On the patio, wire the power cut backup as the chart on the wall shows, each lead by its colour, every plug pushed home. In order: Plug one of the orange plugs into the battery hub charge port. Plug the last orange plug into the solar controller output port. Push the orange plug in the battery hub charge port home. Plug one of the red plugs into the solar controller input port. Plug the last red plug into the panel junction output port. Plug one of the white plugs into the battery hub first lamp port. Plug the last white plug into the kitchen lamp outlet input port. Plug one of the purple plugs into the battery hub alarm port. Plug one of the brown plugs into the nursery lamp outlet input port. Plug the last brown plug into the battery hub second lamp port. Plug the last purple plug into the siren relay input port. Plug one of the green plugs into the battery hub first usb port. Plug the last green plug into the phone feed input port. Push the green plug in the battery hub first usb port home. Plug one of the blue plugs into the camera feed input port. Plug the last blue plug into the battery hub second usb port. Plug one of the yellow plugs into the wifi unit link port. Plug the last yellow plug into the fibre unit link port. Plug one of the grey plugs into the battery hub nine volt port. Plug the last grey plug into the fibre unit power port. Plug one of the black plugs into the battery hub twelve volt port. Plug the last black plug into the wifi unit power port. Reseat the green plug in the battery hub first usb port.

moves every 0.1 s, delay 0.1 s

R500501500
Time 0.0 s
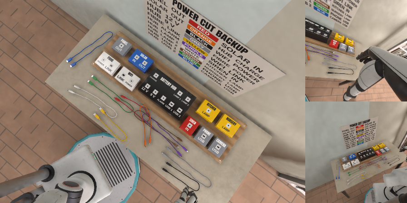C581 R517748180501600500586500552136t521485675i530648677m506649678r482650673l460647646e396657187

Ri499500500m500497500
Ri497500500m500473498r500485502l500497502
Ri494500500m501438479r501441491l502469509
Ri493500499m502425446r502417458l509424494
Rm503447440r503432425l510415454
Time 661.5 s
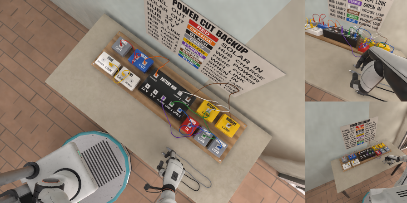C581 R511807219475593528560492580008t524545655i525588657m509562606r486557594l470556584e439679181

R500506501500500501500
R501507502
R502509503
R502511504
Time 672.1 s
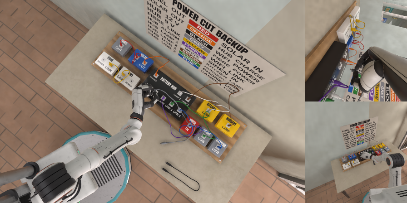C581 R500783314577539550446498584000t525552655i526578657m509564589r485561580l468560572e421672218

Rt500504498i501496498
R500501499500500500500t500503498i501497498m500500501r500500501l501499501
Rm500500502r500499502l501499502
hold
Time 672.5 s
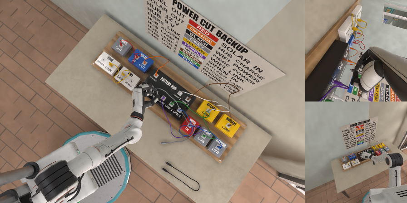C581 R501783315578537550446499584000t525552655i526578657m509564589r485561580l469560572e421672219

Rm500499502
hold
hold
R500502500
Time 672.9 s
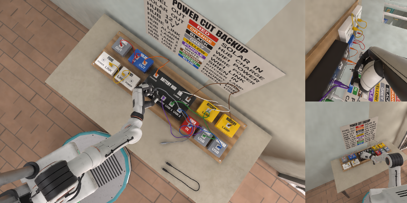C581 R501783315578537550446499584000t524552654i527577657m509563592r486560581l469559574e421672219

R500504500
R499506500
R499508499500500499500
R500509499
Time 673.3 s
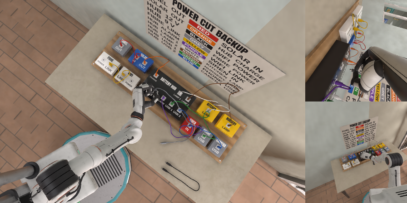C581 R501785315578537550446499584000t524552654i527577657m509563592r486560581l469559574e422673220

R500510499500500499500
R500511500
R499511500500500499500
R499510500
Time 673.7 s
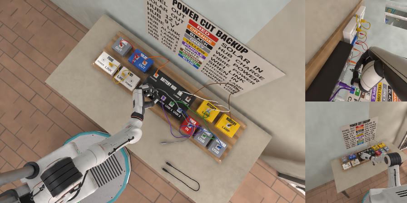C581 R501789315579536550446500584000t524552654i527577657m509563592r486560581l469559574e424675221

R499509499
R500506499
hold
R500502500
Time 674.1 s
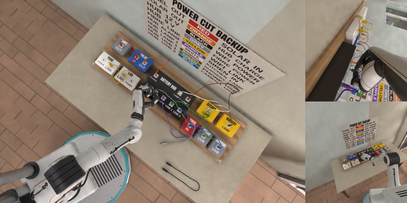C581 R501792315579536550446500584000t524552654i527577657m509563592r486560581l469559574e426677223

hold
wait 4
R500502499
hold
R500502499
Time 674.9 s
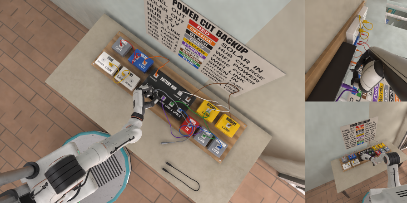C581 R501792315579536550446500584000t524552654i527577657m509563592r486560581l469559574e426677223

R500502499
hold
R500502500
R500502500
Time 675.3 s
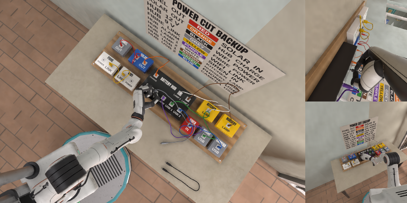C581 R501793314579536550446500584000t524552654i527577657m509563592r486560581l469559574e427677223

hold
R499502499
hold
R500503499
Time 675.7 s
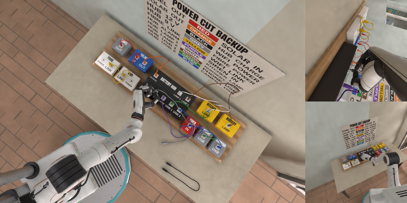C581 R501793315579536550446500584000t524552654i527578657m509563592r486560581l469559574e427678223

R500503499
hold
R499503500t501504499r500500501l501499501
Rl501500500
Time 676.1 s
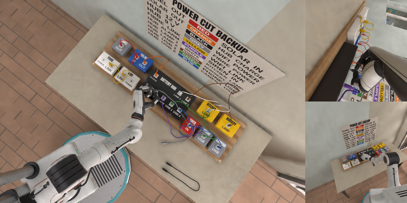C581 R501793314579536550446500584000t524552654i527578657m509563592r486560581l469559574e427678223

R500500499
R500500499t501505498i500496498m500501499r500501498
Rt501505498m500501498l500500499
Rm500501498r500501498
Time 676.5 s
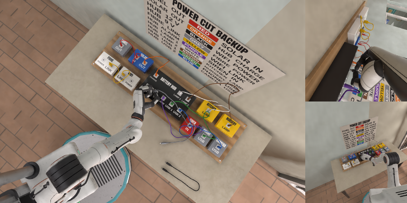C581 R501794314579536550446500584000t524552655i526578657m509563592r486560582l469559574e427678223

Rl500501499
hold
Rm500500499r500500499
R500501500
R500503500
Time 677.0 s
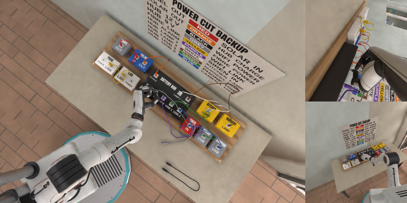C581 R501794314579536550446500584000t524552655i526578657m509564589r486561580l469560573e427678223

R500504500
R499505499i501495498
R499504499t502507497i501494497
Rt502508496i501493496
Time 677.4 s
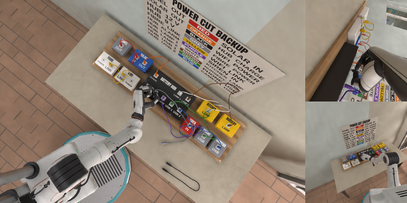C581 R501794315579536550446500584000t524552655i526578657m509564589r486561580l469560573e428678224

Rt503509496i502492496
Rt503510495i502491495
R500504499t503511494i502490494
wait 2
Rt502512494i502489494
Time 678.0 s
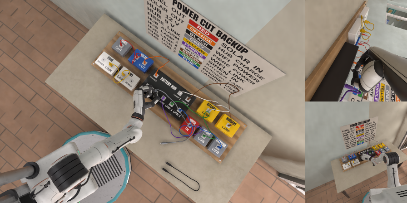C581 R501794315579536550446500584000t524552655i526578657m509564589r486561580l469560573e428679224

R499504499t503516492i503485492
R499506499
R499507499t503517492i503485491
R499507498
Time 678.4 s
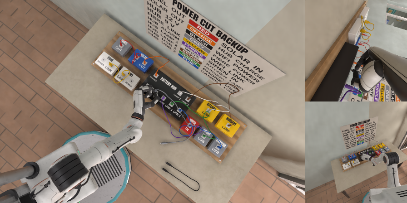C581 R501795315579536550446500584000t524552655i526578657m509564589r486561580l469560573e428679224

R499507498500500500500
hold
R499507499
hold
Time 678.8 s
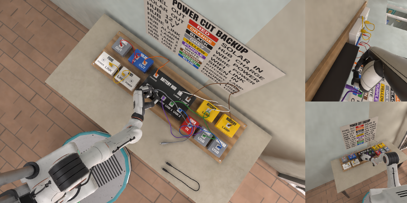C581 R501795315579535551446500584000t523553655i526578657m509564589r486561580l469560573e428679224

R499507498
R499507498
R499508498
hold
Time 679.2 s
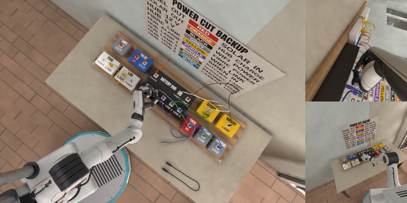C581 R501795314579535551446500584000t522553655i526578657m509564589r486561580l469560573e429679224

R500506499
R500506499
hold
Rt506516491
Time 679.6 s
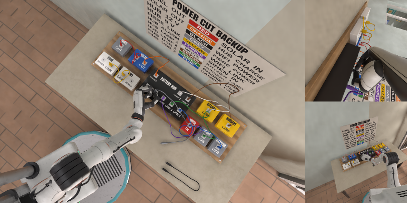C581 R501796314579535550446500584000t523553655i526578657m509564589r486561580l469560573e429680225

hold
hold
R500501500500500500500t504511495i502490495
Rt501503499i501498499
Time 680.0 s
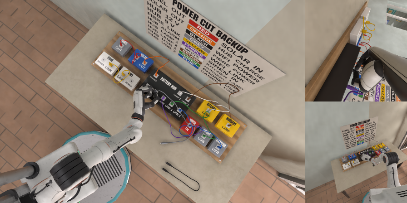C581 R501796314579535550446500584000t523553655i526578657m509564589r486561580l469560573e429680225

Rt500499500i500501500
Rt499498500i499502500
Ri499503500
Rt500497500
Rt500493501i499508500m500499504r500499502l500499502
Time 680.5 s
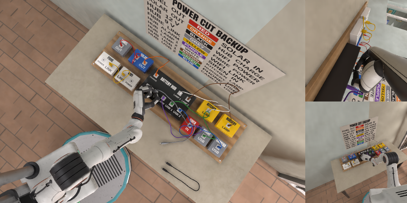C581 R501796315579535550446500584000t523551655i526580657m509564589r486561580l469560573e429680225

Rt501494500m500498509r500498506l501497507
Rt501497500m500497511r500498504l501498505
Rt501500499m499500509r500498508l502497505
Rm499501507r500498507l501498504
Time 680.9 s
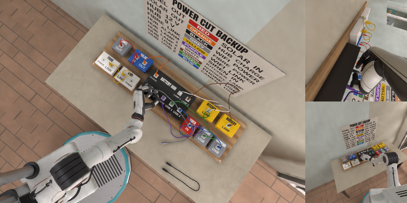C581 R501796315579535550446500584008t523545655i525587657m509561599r486559585l469557578e429680225

Rt501501500m500500503r500499507l501498504
R499501499m500500503r500500503
Rr500500502l500500502
R498500498l500501502
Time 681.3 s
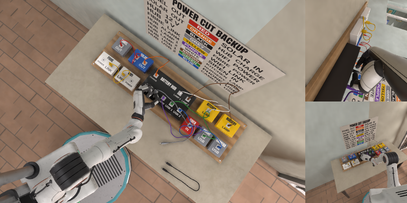C581 R501796314579535550446500584008t524546655i525588657m509561604r486557593l470554583e429680225

R497497497
R496496497
R494498496
R492499495
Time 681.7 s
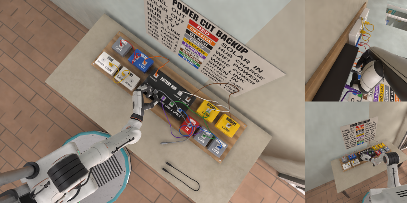C581 R500795313579535550446500584008t524546655i525588657m509561605r486557594l470555584e428678224

R490496494
R489493494
R489492493
R490491493
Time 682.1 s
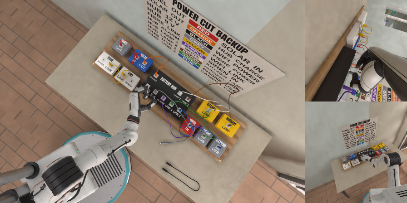C581 R495792311579535551446500584008t524546655i525588657m509561605r486557594l470555584e425676222

R494495496
hold
hold
hold
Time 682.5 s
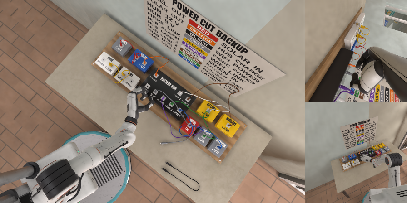C581 R493790310579535550446500584008t524546655i525588657m509561605r486557594l470555584e422673220

R498500496501500502500
R496498492502500505500
R493496487503500508500
R492494483504500510500
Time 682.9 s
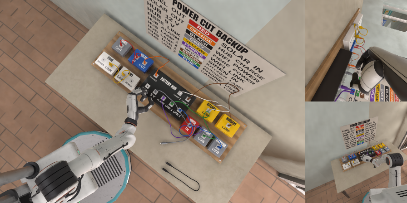C581 R492789308577538551446496584008t524546655i525588657m509561605r486557594l470555584e422672219

R492493477505499513500
R494493473505499516500
R497495472504500517500
R502497473504501516500
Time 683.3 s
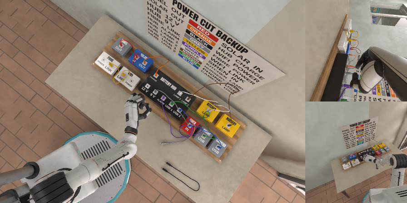C581 R488786298567550555448479583008t524546655i525588657m509561605r486557594l470555584e420669212

R506500472503501517500
R509502470503501518500
R510502469502501518500
R511502468501501518500
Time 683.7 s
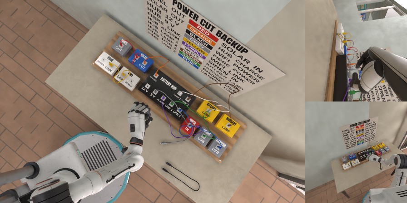C581 R490787285553562557457462582008t524546655i525588657m509561605r486557594l470555584e422668205

R512502469500501518500
R512503469500501517500
R512503468499501517500
R512502468497500518500
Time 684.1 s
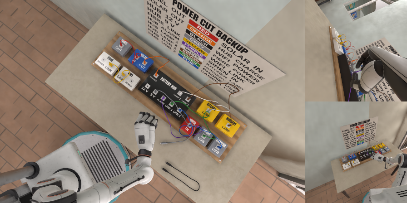C581 R493787272536574557469452582008t525546655i525588657m509561605r486557594l470555584e426670198

R512504468496499518500
R512507472495498517500
R513509476494498516500
R514512478493498515500
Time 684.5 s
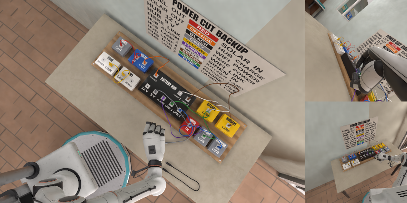C581 R498789259514583553480450584008t525546655i525588657m509561605r486557594l470555584e432673193

R515515480491497515500
R516516482490497515500
R516516483489497514500
R517516482488497513500
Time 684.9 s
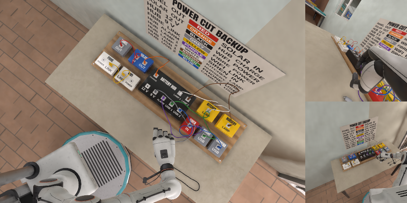C581 R503796250492590542487457589008t525546655i525588657m509561605r486557594l470555584e442681191

R516514483487498511500
R514514485487499510500
R513514487486499509500
R513515487485499509500
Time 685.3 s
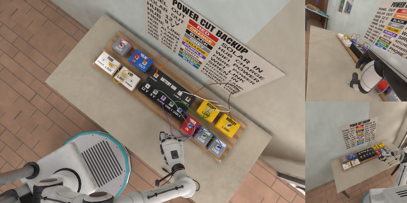C581 R509802242474593525490472596008t525546655i525588657m509561605r486557594l470555584e450690192

R511513489486500507500
R509512491488500505500
R506508493492500503500
R503505495494500502500
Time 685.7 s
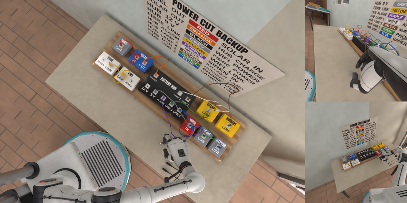C581 R513807236464593507492490599008t525546655i525588657m509561605r486557594l470555584e456698194

R501503497
hold
hold
hold
R499502501t500501500i500499500
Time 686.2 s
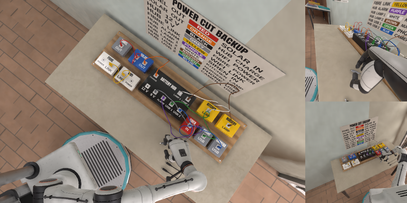C581 R514808235462593503492493599008t525546655i525588657m509561605r486557594l470555584e457700194

R500504502
R500507503
R499509504
R499511506
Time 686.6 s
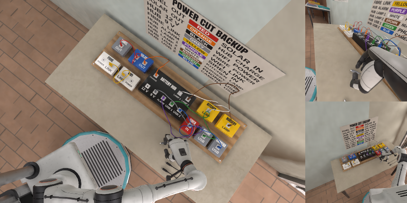C581 R514809236463593503492493599007t525547655i525588657m509561605r486557594l470555584e457700195

R500512506
R500512506
R500511506
R499511506
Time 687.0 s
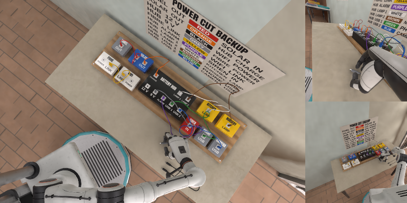C581 R514814239462593503492493599007t525547655i525588657m509561605r486557594l470555584e459703196

R499510504
R500507503
R500505502
hold
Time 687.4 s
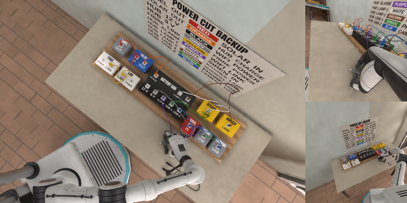C581 R514817240462593503492493599007t525547655i525588657m509561605r486557594l470555584e460705197

hold
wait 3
R500502500
R500503500
hold
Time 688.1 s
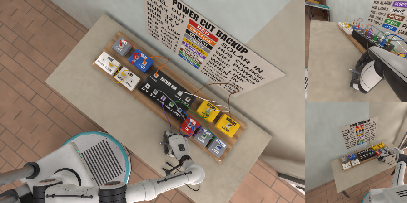C581 R514818241463593503492493599007t525547655i525588657m509561605r486557594l470555584e460705197

R499502500
R499502500
hold
R499502500
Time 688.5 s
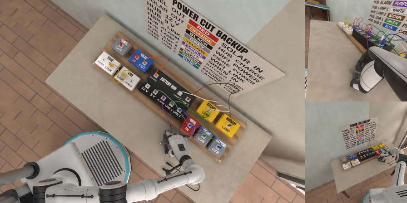C581 R514818241463593503492493599007t525547655i525588657m509561605r486557594l470555584e460706197

R499503499
hold
R500502500
hold
Rt499499500
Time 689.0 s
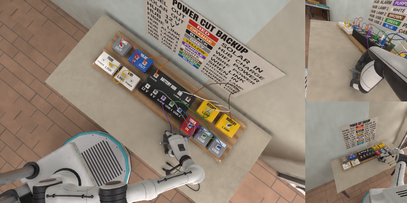C581 R514819241463593503492493599006t525547654i525588657m509561605r486557594l470555584e460706197

hold
Rt499501500i500497499
Rt499504501i500494500
Ri501495500
Rt500504500i501495500
Rt500503500i501494500
